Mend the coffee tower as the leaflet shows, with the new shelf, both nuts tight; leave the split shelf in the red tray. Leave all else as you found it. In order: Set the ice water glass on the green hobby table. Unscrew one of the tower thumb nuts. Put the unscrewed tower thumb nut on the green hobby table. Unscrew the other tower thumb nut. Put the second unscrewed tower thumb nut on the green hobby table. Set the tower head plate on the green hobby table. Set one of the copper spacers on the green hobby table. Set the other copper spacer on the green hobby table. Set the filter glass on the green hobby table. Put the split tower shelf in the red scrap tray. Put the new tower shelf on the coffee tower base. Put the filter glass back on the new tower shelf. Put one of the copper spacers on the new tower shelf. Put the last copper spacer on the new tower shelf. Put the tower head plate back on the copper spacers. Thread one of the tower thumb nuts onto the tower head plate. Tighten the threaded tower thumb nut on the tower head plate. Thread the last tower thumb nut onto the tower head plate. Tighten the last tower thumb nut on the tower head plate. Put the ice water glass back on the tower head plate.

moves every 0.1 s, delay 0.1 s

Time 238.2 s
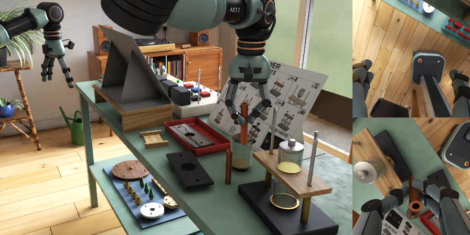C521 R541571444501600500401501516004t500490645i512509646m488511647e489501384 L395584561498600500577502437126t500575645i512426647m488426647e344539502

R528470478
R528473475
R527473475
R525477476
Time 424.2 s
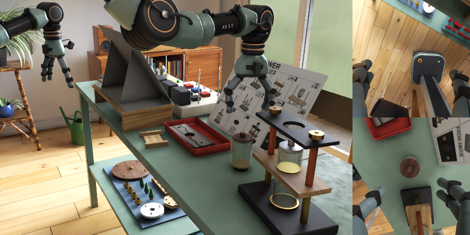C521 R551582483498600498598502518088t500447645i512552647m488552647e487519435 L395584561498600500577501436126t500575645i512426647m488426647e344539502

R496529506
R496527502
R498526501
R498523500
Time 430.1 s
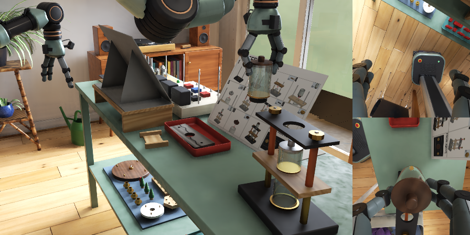C521 R555550470499600499590501544049t500466645i512532647m488532646e495512421 L395584561498600500577501437126t500575645i512426647m488426647e344539502

R507486472500491500500
R506491473500492500500
R506494473500492500500
R505497471500493500500
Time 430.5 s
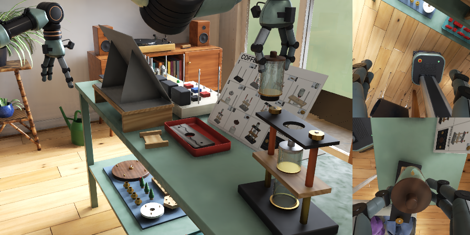C521 R559546459500600499584501555049t500466645i512532647m488532646e498506410 L395584561498600500577501437126t500575645i512426647m488426647e344539502

R506498469500493500500
R506498468500492500500
R507498468500492500500
R506500472500493500500
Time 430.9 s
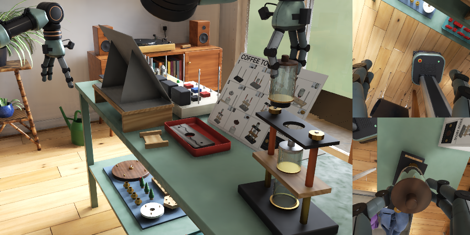C521 R563546446499600499577501564049t500466645i512532647m488532646e499499399 L395584561498600500577501437126t500575645i512426647m488426647e344539502

R504502478
R503504482499498500500
R502505483
R501504487
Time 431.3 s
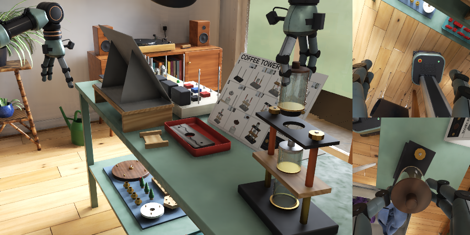C521 R566548437499600498573502568049t500466645i512532647m488532646e499494392 L395584561498600500577501437126t500575645i512426647m488426647e344539502

R500503492
R499503496
R498503498
R498502499
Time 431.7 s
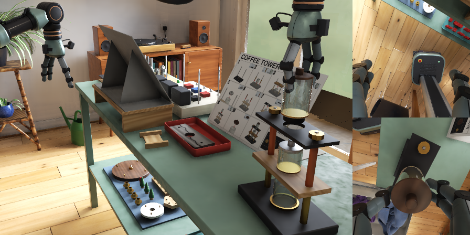C521 R567550434499600498573502568049t500466645i512532647m488532646e499492390 L395584561498600500577502437126t500575645i512426647m488426647e344539502

hold
R498499499
hold
hold
hold
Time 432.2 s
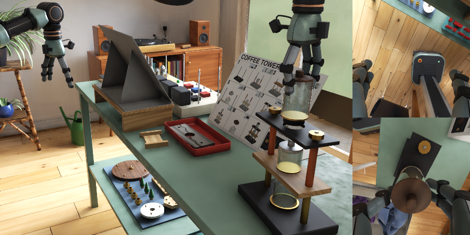C521 R567551434499600498573502568049t500466645i512532647m488532646e499493390 L395584561498600500577502436126t500575645i512426647m488426647e344539502

R498499500
R498500500
R498501500
R498501500
R498501501
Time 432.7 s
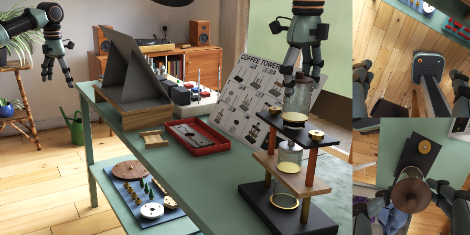C521 R567552434499600498573502568049t500466645i512532647m488532646e499493390 L395584561498600500577501437126t500575645i512426647m488426647e344539502

R499501501
R499501500
R498501500
R498501500
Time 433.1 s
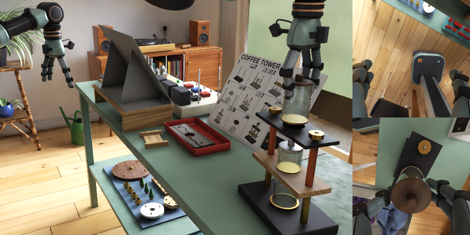C521 R567553434499600498573502568049t500466645i512532647m488532646e498495391 L395584561498600500577502437126t500575645i512426647m488426647e344539502

R497501500
R498501500
R498501500
R499501500
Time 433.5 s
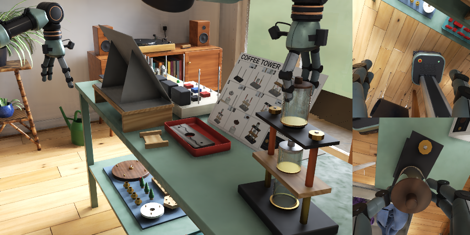C521 R567555434499600498573502568049t500466645i512532647m488532646e498495391 L395584561498600500577502437126t500575645i512426647m488426647e344539502

R499502500
R498501500
R498500500
hold
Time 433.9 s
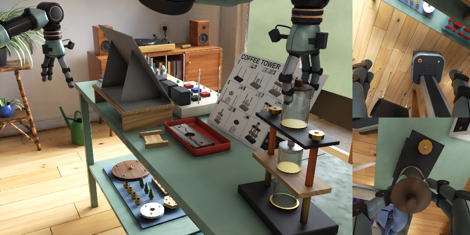C521 R567556434499600498573502568049t500466645i512532647m488532646e498496392 L395584561498600500577502436126t500575645i512426647m488426647e344539502

hold
R498499500t500515497i500488497m500488497
Rt500505499i500496499m500496499
R499499500t500499500i500501500m500501500
Rt500498500i500502500m500502500
Ri500502500m500502500
